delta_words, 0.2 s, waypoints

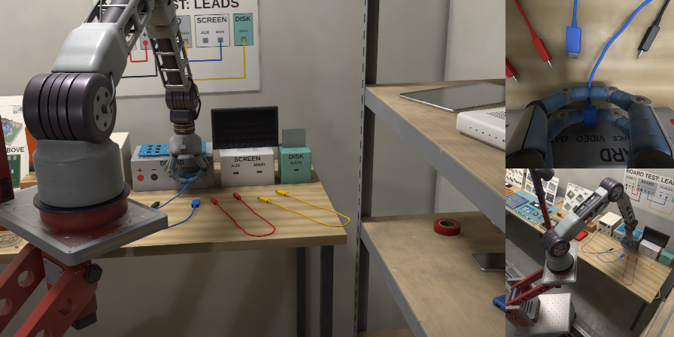R -204 598 1617, 0 100 0, -100 0 -7, 0, tips 19 -8 131, 18 6 132, -18 15 131, -18 -16 131. Base. Camera 1437, -1 33 94, 100 3 0

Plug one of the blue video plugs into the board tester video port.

R right 1 up 1 away 1 tipaway 0 open 24t500483500i500519499m500510499r500491499 B500500500
